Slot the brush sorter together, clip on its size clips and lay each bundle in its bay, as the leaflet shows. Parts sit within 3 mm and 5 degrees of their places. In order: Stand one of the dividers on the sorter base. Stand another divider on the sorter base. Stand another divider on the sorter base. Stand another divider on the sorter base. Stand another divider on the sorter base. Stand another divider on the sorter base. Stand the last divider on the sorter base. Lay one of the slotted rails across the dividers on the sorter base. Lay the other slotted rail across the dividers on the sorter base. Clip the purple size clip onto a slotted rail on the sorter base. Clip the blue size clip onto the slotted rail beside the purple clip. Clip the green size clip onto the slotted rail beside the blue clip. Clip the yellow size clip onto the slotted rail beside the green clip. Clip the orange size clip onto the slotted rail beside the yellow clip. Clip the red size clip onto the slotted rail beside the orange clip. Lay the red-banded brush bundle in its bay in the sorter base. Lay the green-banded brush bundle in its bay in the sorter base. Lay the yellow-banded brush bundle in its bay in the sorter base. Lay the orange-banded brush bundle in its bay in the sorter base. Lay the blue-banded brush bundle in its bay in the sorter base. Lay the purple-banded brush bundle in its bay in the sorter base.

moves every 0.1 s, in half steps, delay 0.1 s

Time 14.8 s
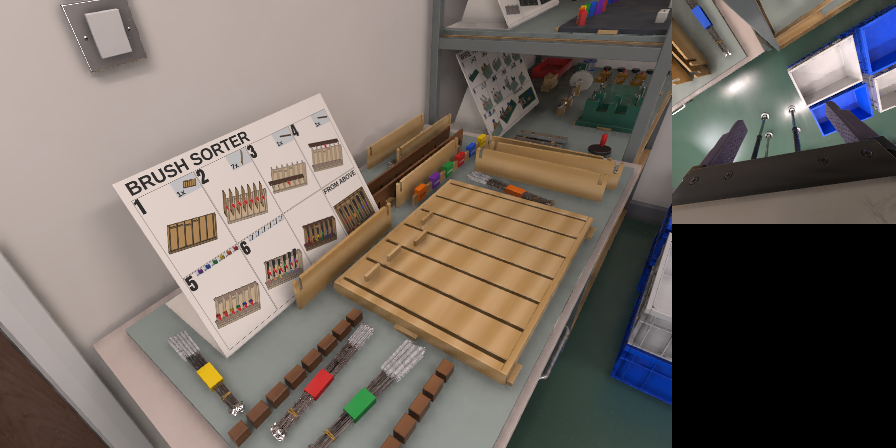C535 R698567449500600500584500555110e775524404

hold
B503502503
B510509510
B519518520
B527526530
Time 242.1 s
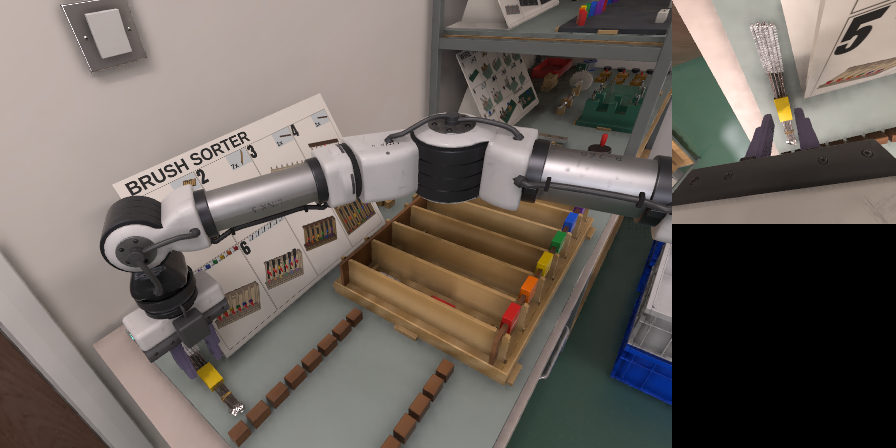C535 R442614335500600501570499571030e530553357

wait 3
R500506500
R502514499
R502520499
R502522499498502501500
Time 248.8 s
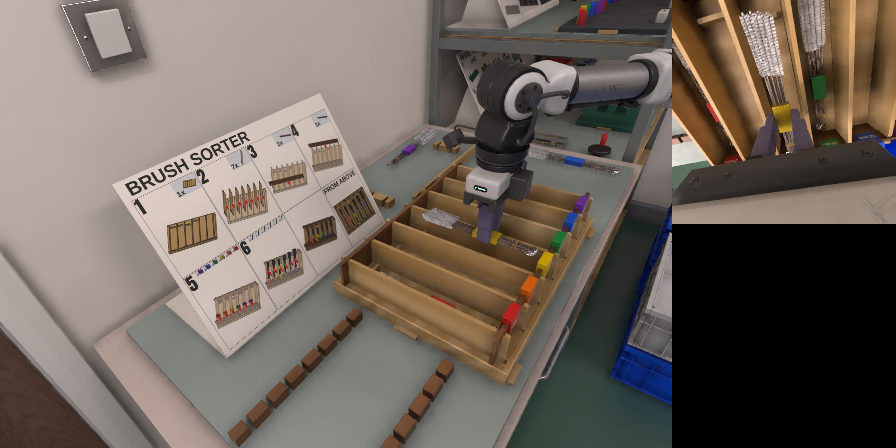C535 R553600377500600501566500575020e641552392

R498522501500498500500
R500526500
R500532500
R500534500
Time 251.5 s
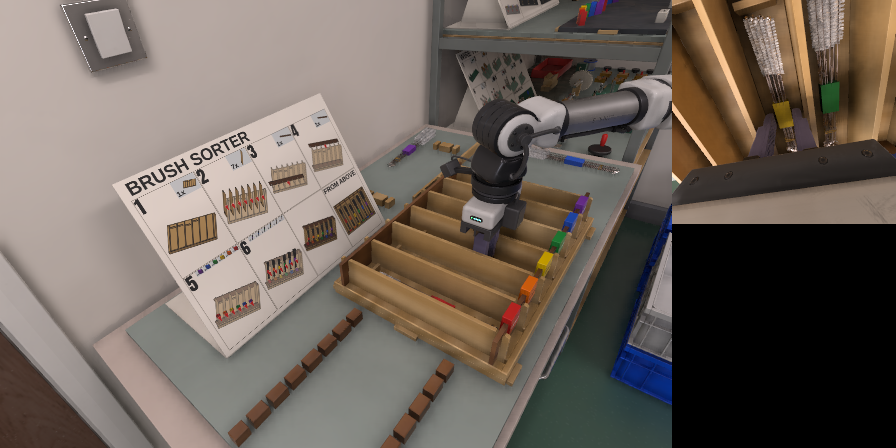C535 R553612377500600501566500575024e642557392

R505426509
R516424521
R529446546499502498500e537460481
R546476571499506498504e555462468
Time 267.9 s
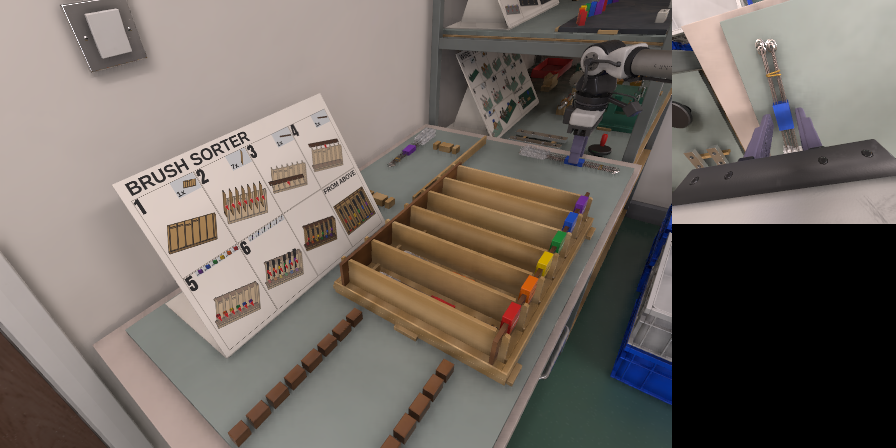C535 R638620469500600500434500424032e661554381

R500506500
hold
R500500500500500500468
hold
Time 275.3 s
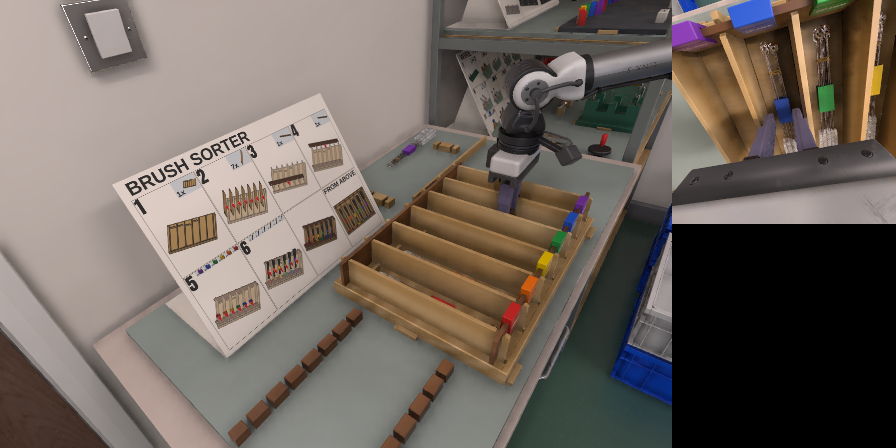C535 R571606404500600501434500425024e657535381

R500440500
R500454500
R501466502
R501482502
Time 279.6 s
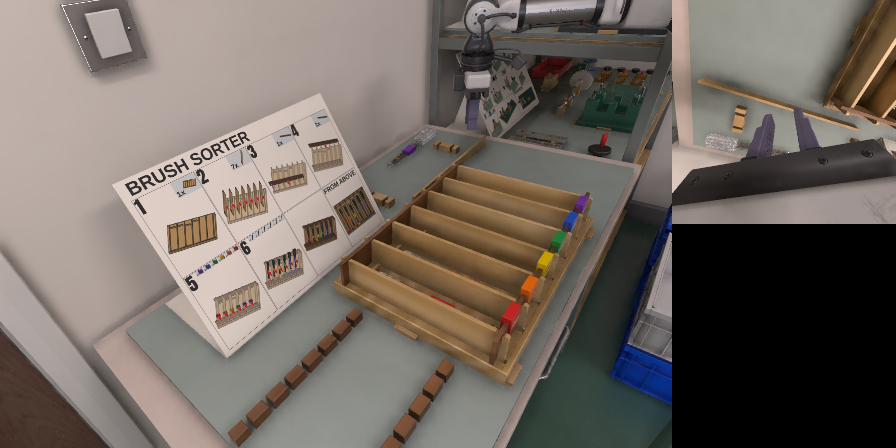C535 R571593473500600500486500401028e656534439

R469500535503464500500
R469500535502464499505
R469500535500466500500
R468500536501466502503
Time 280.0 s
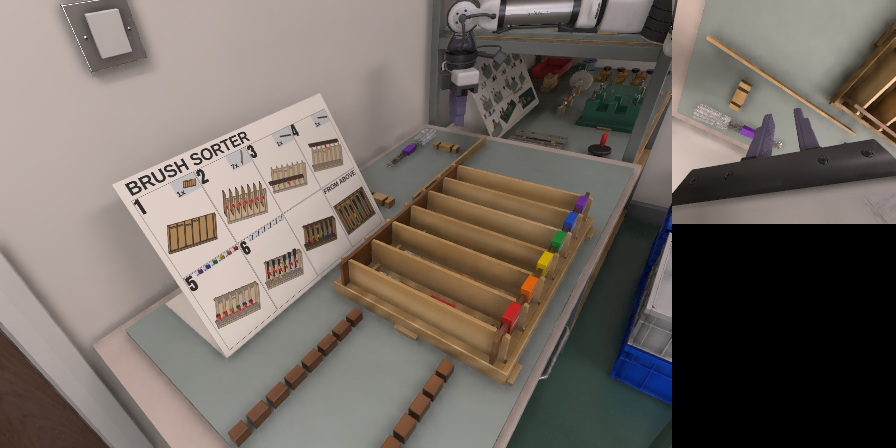C535 R565593481501600500513500401028e648537442

R468500536501464502500
R468500536500464500500
R468500536502466499500
R465500536502466499500
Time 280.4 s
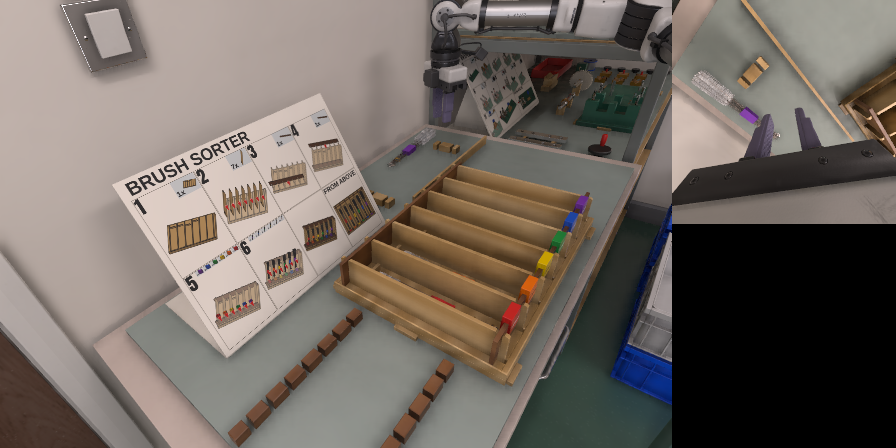C535 R558593488500600500538500407031e638539444

R465500539501464502500
R463500540501464502500
R462502544500466500500
R459508544502466499500
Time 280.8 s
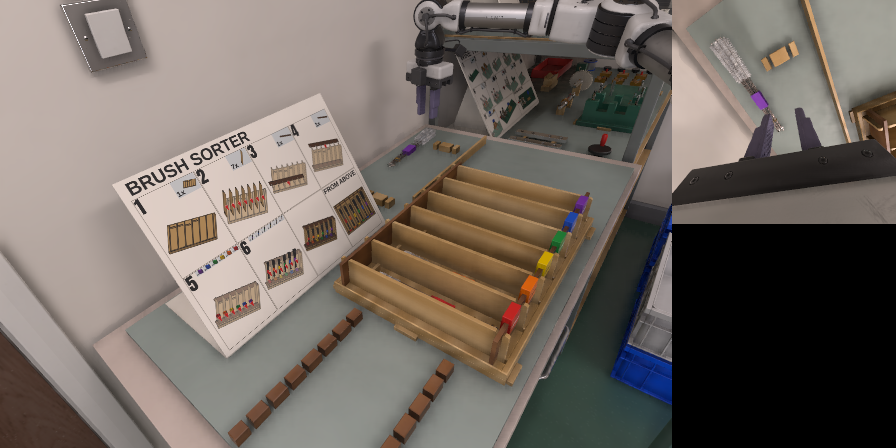C535 R550593497500600500561501420031e627541445

R459528544503466500500
R462546541501468502500
R475560530500478500500
R488566516
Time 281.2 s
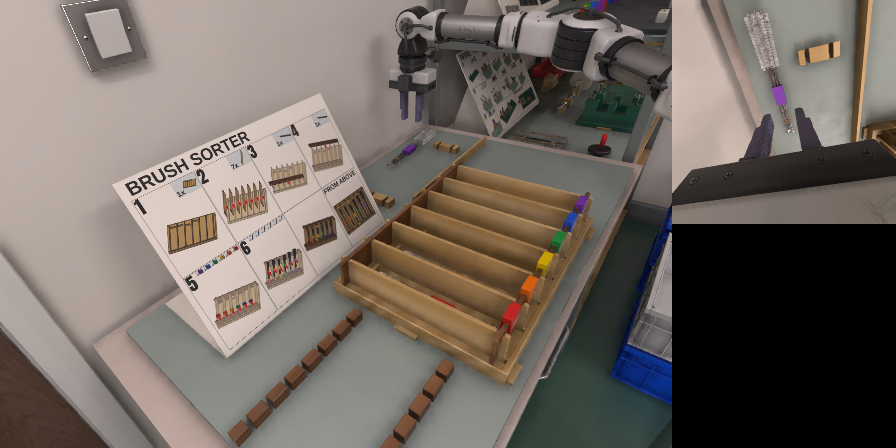C535 R542601506500600500578500438031e608547445

R497560505503498500500
R500550500
R500536500
R500526500
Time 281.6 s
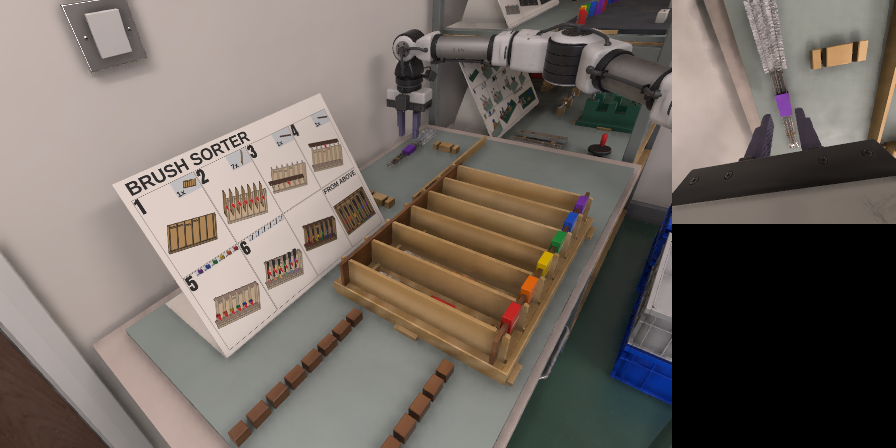C535 R541612507500600501579501439031e608552445

R500512500
hold
hold
R501506502
R501512502497502500500
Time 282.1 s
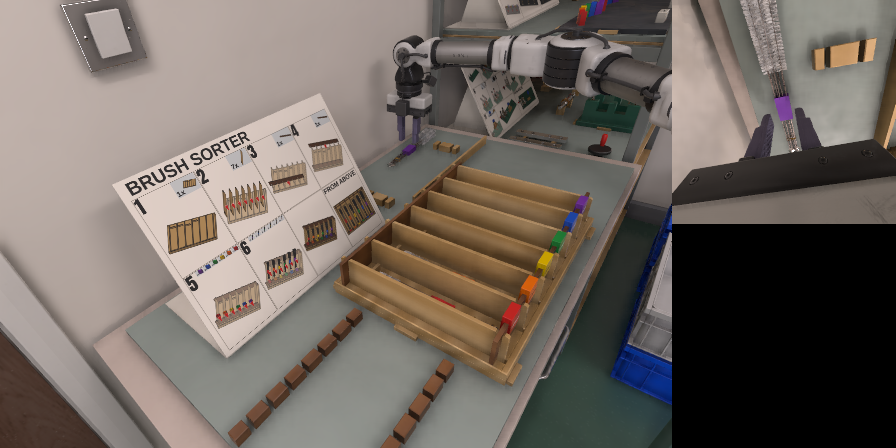C535 R541614507500600501579501439031e608553445

R501518502
R498522501
R500524500
R500520500
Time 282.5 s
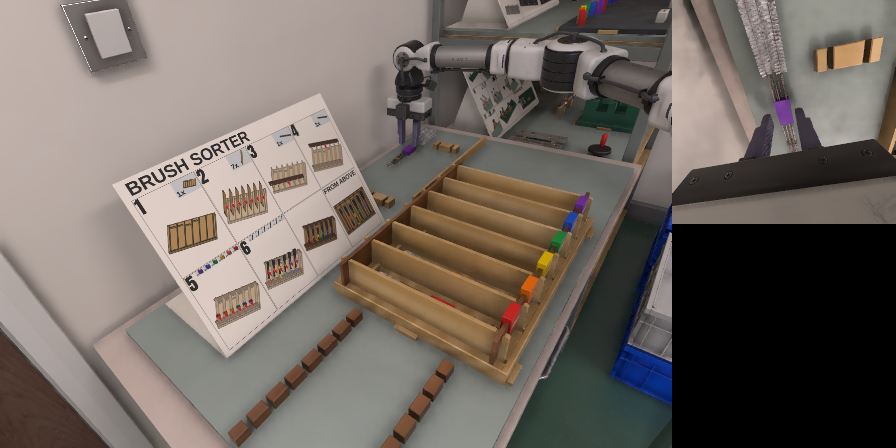C535 R541618507500600500578500438031e607556445

R500516500
R500512500
R500508500
hold
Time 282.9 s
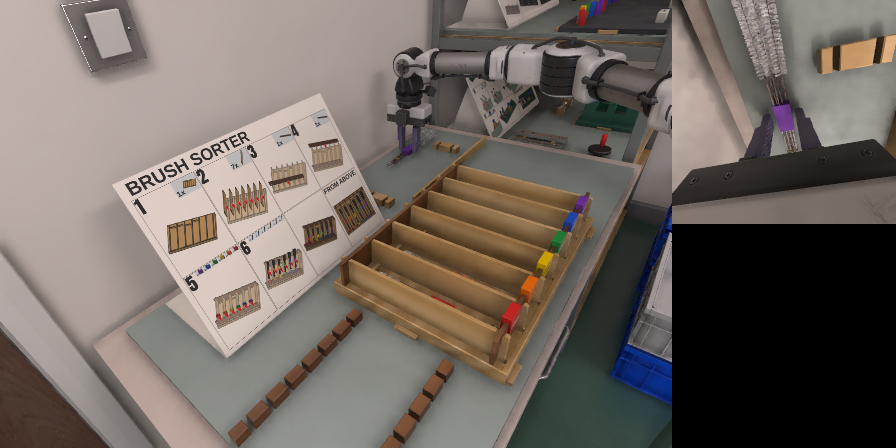C535 R541621507500600500578500438031e607557445

R500500500
R500500500500502500469
hold
R500500500500500500500
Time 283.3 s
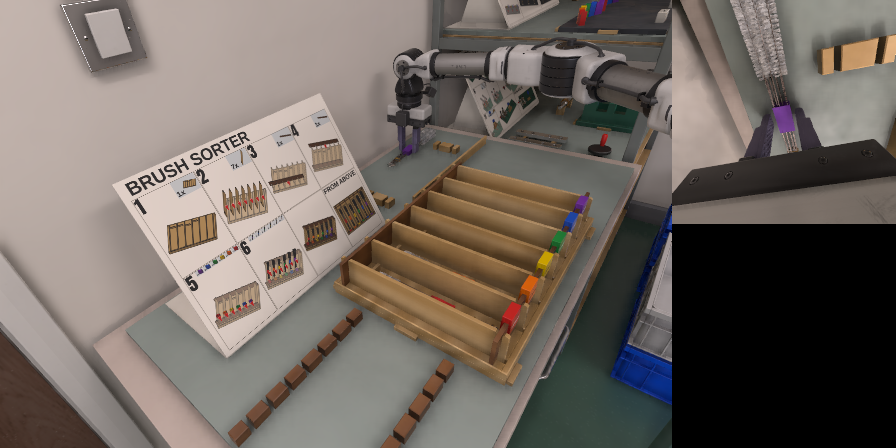C535 R541621507500600500578500437031e607557445

hold
hold
hold
hold
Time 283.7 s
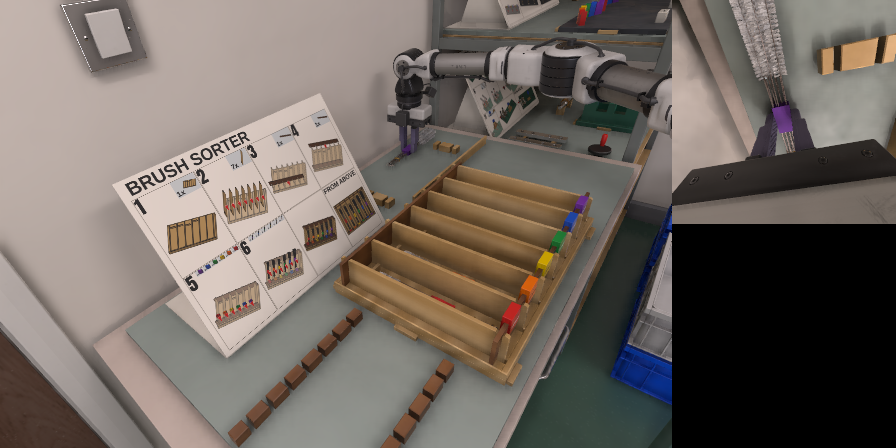C535 R541621507500600500578500437021e607557445

hold
R500488500
R500476500
R500464500
R500454500
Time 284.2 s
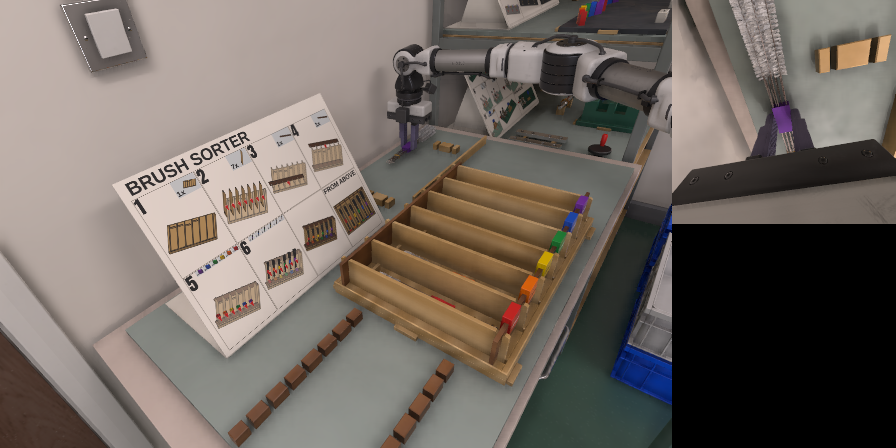C535 R541618507500600500578500438020e607556445

R500442500
R502432499
R502422496
R505418488
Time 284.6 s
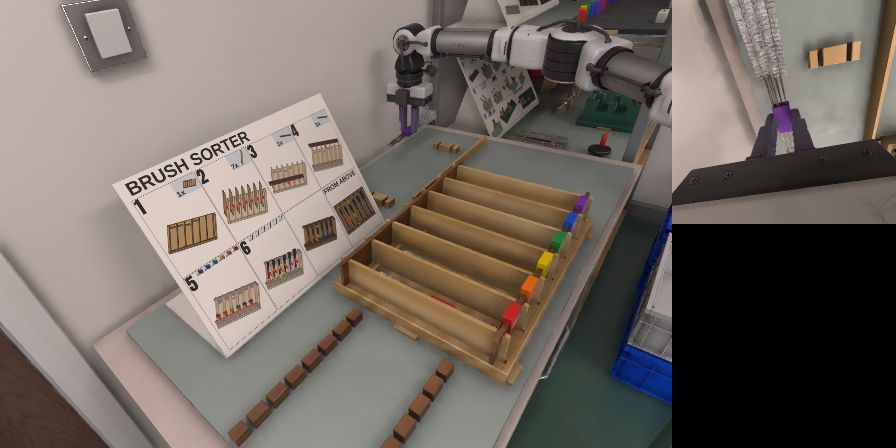C535 R542605507500600500578500438020e607550445

R517434464
R528460438500498500500
R535484422499488498500
R535496419497476500500
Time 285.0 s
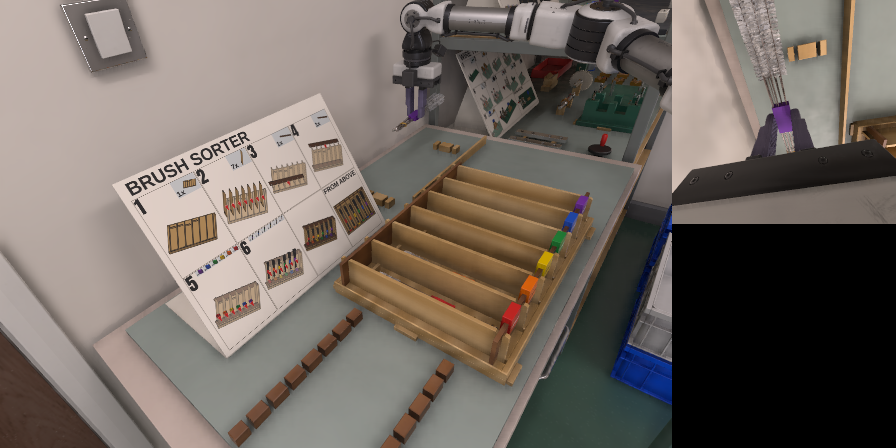C535 R546593498500600501579501439020e617542445

R532502421497468500500
R531502426499464498500
R529502432499462498500
R528502438499462498500
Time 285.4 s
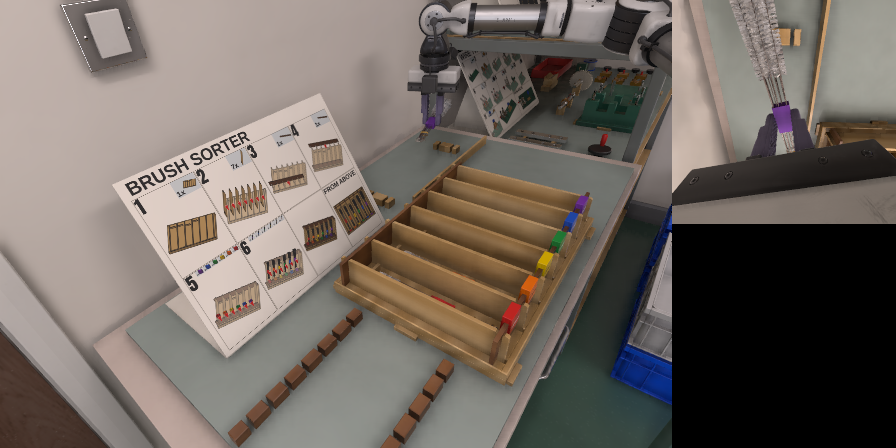C535 R552593481500600501591500459020e634541445

R525504444498462501500
R521502445498462501500
R522502446499462498500
R522502446499462498500
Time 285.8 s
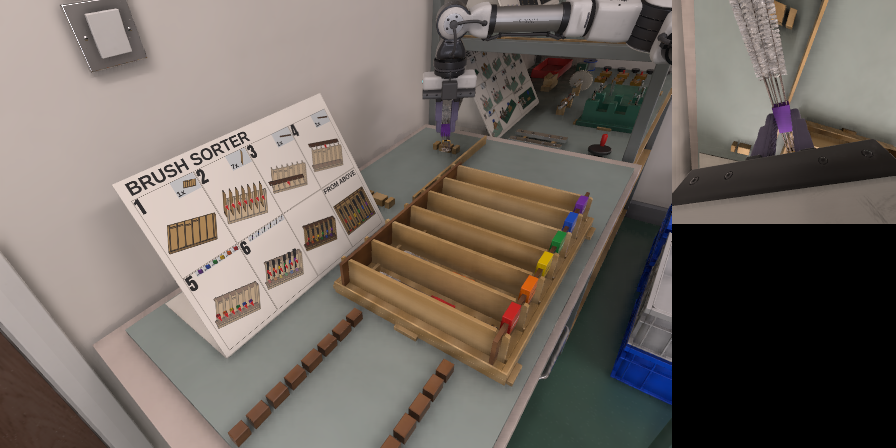C535 R558594469500600501599500486020e644541444

R522500449500462500500
R520500450500464500500
R520500450499464498500
R522500449499462498500
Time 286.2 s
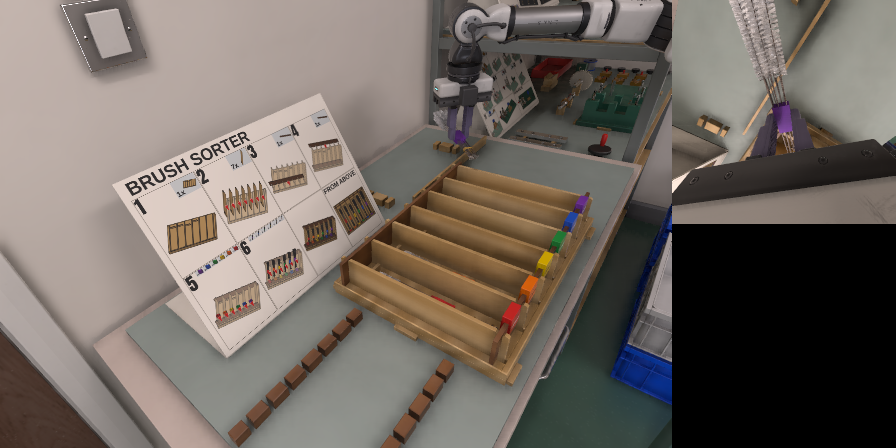C535 R562594458500600501599500513020e651541442

R521500448500462500500
R522502446500464500500
R524502445499464498500
R525502444499464498500
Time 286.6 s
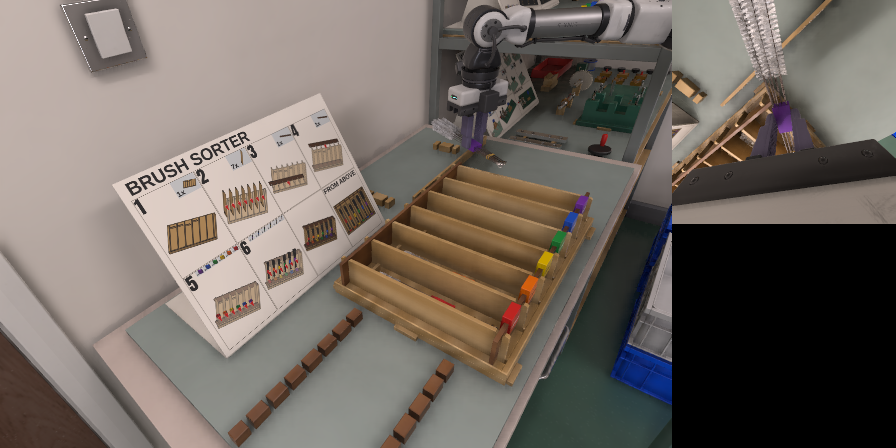C535 R567594447500600501592499540020e656542440

R527502439500464500500
R527500437500464500500
R530500431499464498500
R532502427499466498500
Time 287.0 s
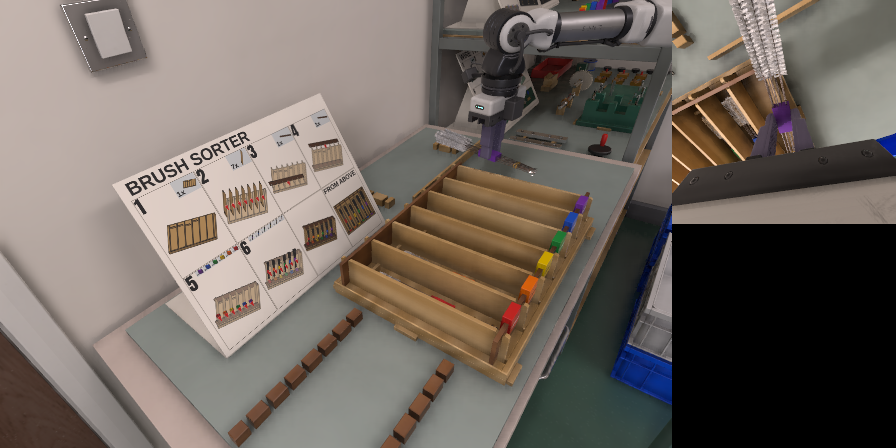C535 R573594434500600501578499563020e662543438

R530502431498476501500
R527504439498486501500
R520516453499494498500
R512524468
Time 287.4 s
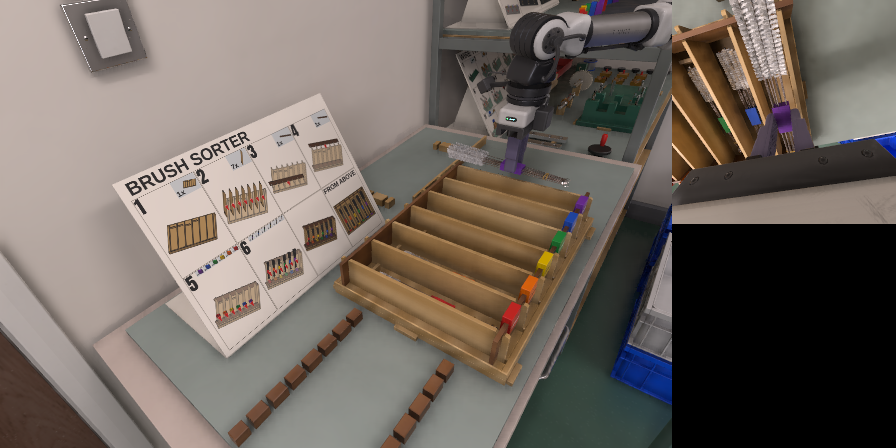C535 R579595420499600501566500575020e668544436

R507524483
R505520493
R502512499
hold
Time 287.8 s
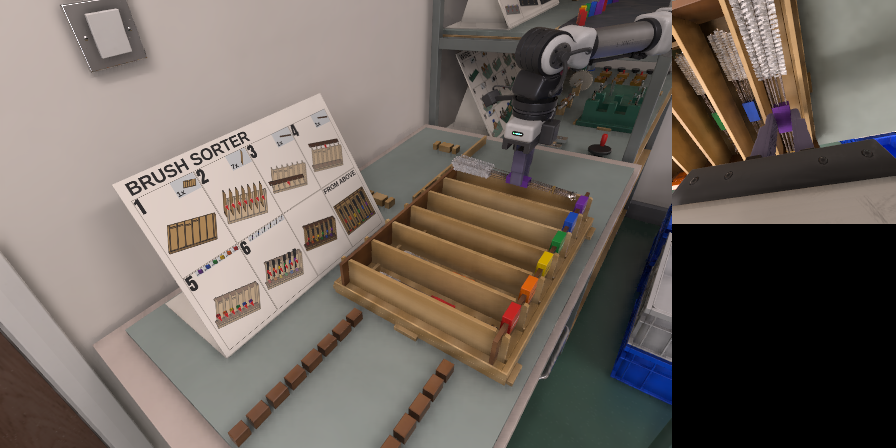C535 R580600416500600501566499575020e668546436

hold
hold
R500508500500498500500
R500516500
R500522500498500501500
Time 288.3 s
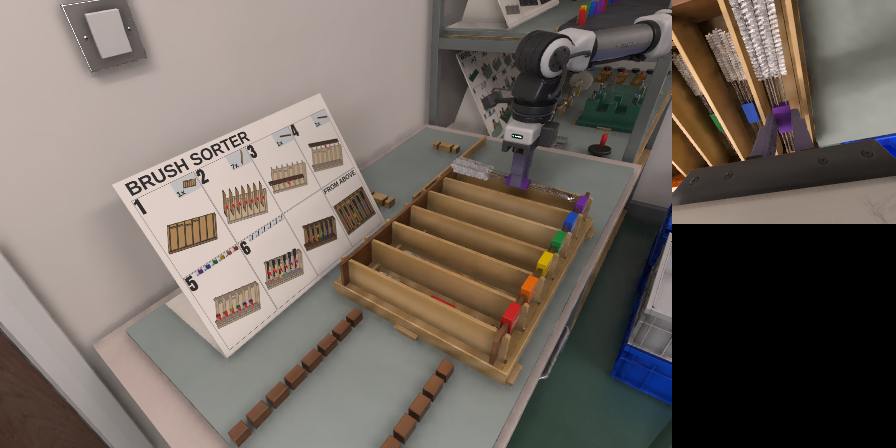C535 R580601417500600501566499575020e668546436

R500526500498500501500
R501532502
R498534501
R498534501
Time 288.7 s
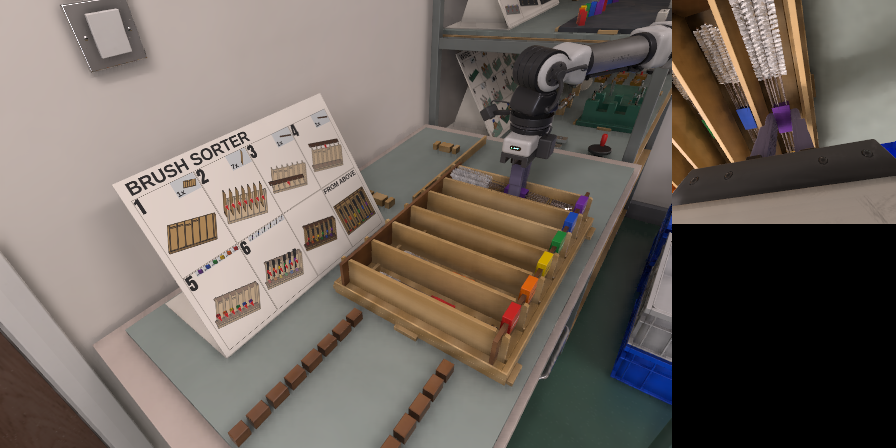C535 R580607417500600500566500575020e669550436

R500530500
R500526500
R500520500
R500514500
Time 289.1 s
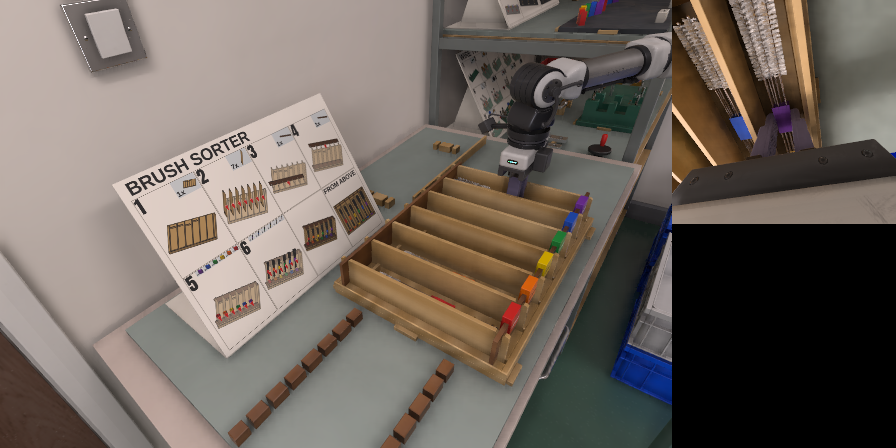C535 R580614417500600500566500575020e669553436

R499510498
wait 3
R500504500500500500514
R500504500500500500504
R500494500
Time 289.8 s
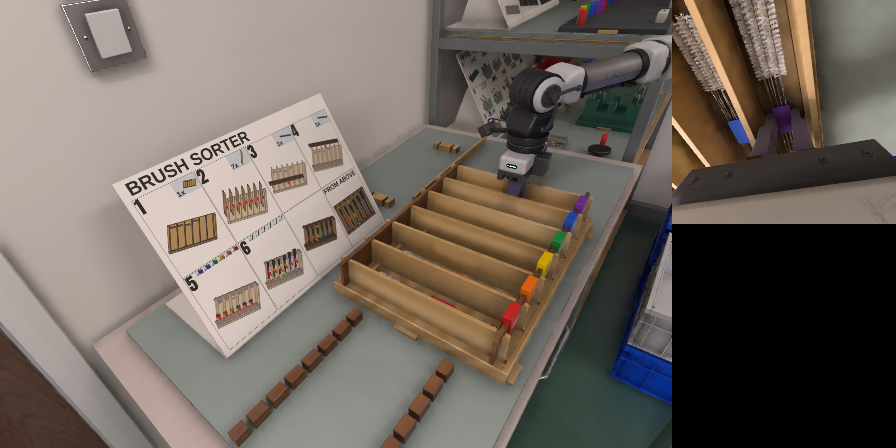C535 R580615417500600500566500575020e668554436

R500478500e500496500
R500458500
R498442501
R501434502
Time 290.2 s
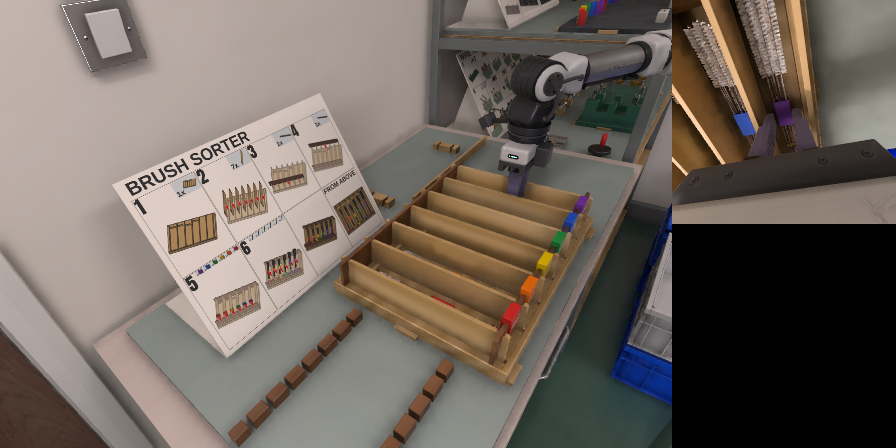C535 R580609417500600500566500575024e668552436

R501422504
R505416514500500500508
R509418532
R515430553500500500527
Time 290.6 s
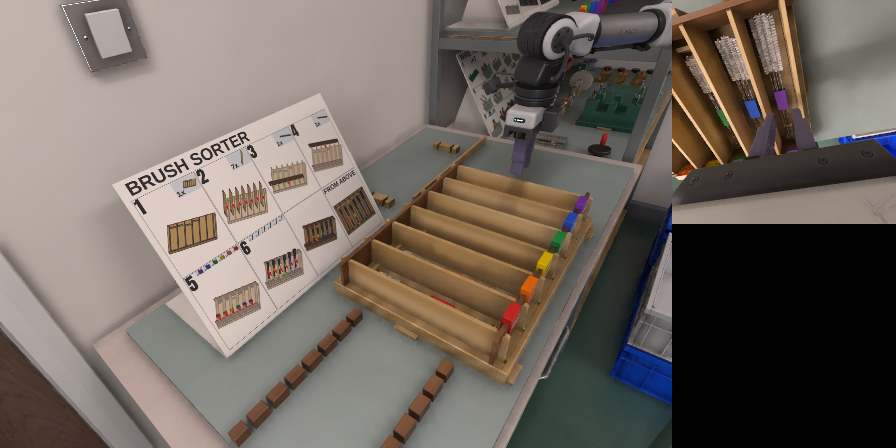C535 R581592419499600500566500575024e669544435

R518444572e523468477
R520456581499500498537e522460473
R520460581
R520464578500500500523
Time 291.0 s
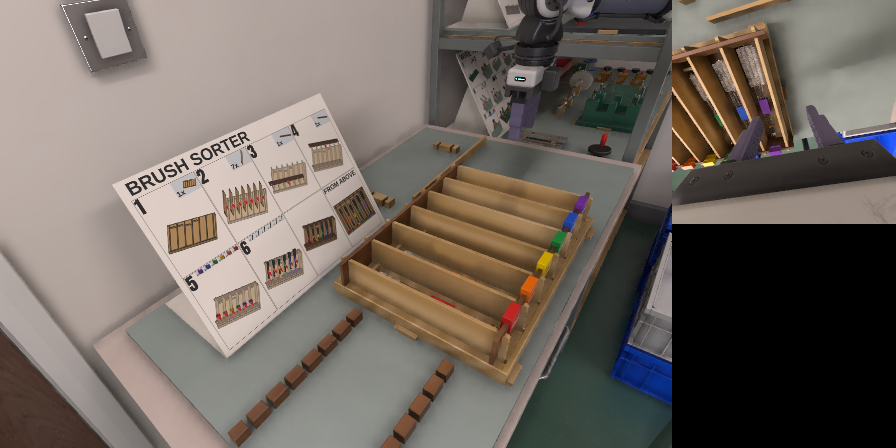C535 R585581434500600499566500575068e674537431

R518470572
R516476563502500499511
R513478552
R511484540502500499506e500490497
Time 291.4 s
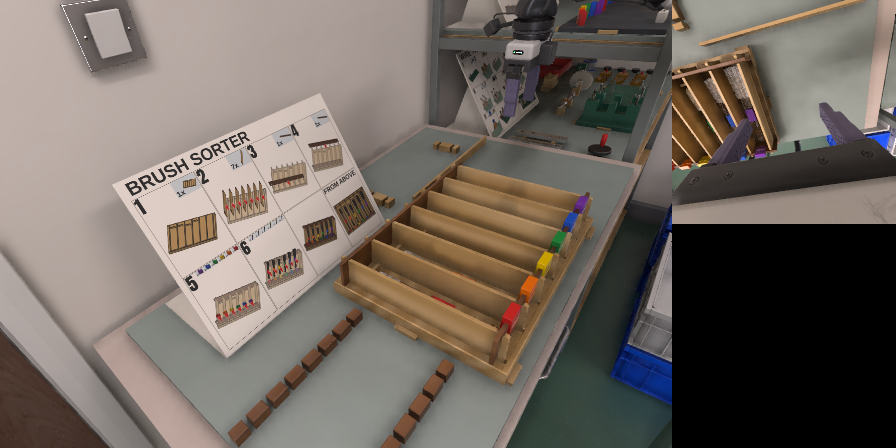C535 R588574449500600499566500576094e674536430

R508488533
R506492522
R501496510
hold
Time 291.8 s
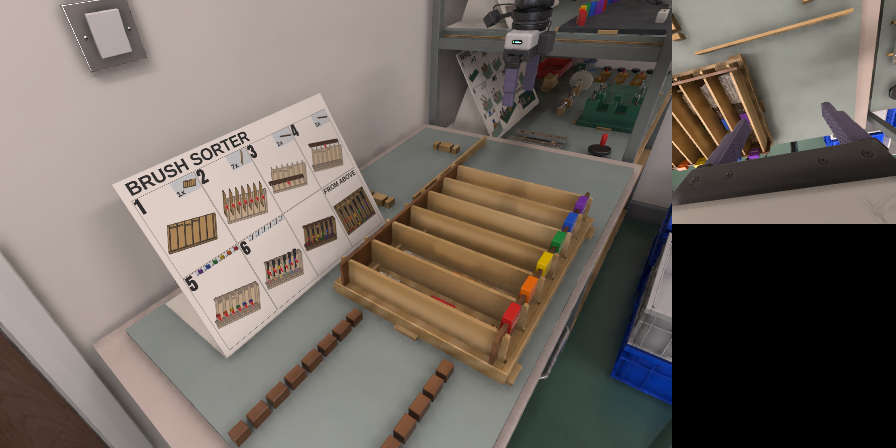C535 R590572455500600500565500576100e674535430

R500500500
hold
hold
hold
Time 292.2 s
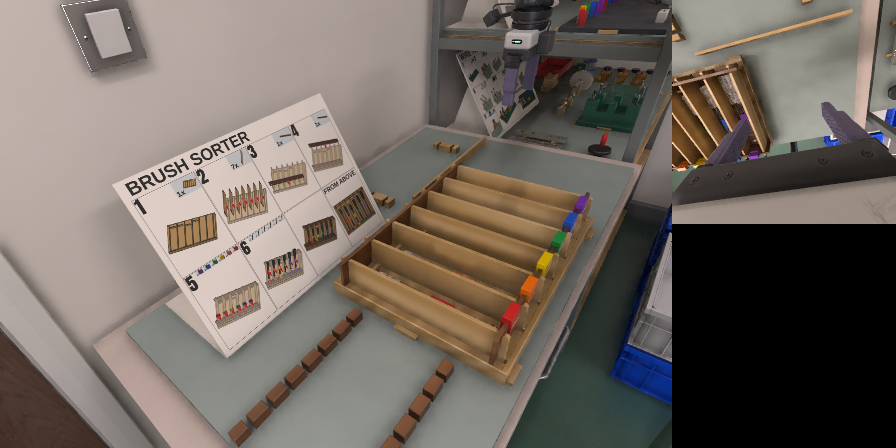C535 R590572455500600500565500576100e674535430

hold
hold
hold
hold
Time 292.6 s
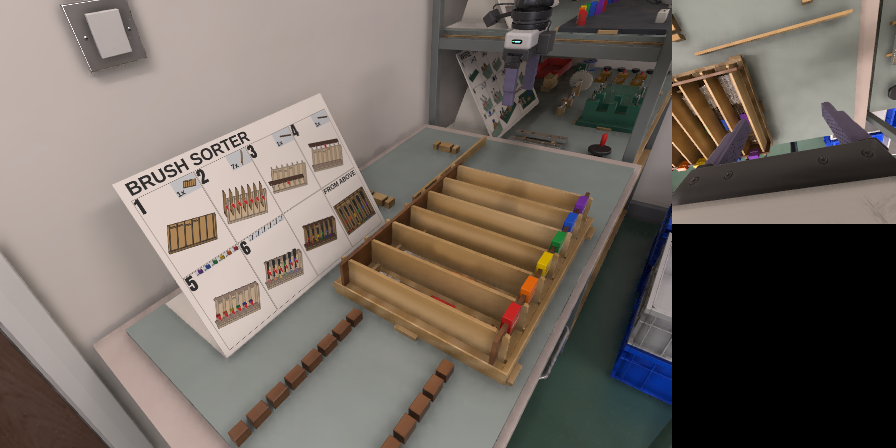C535 R590572455500600500565500576100e674535430

done
